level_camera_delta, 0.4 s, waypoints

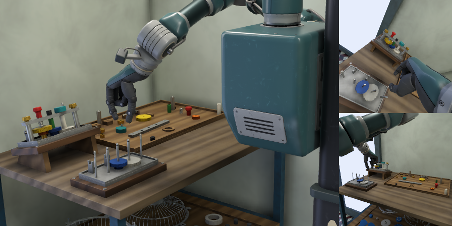R -129 384 1346, -2 100 -2, -78 0 63, 16, tips 15 25 124, 15 69 125, 6 44 74, -10 40 66, -22 39 59. Camera 518, -1 27 96, 100 3 0

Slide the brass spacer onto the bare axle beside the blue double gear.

R486501623495495506499t500500500i500500500m500500500r500500500l500500500
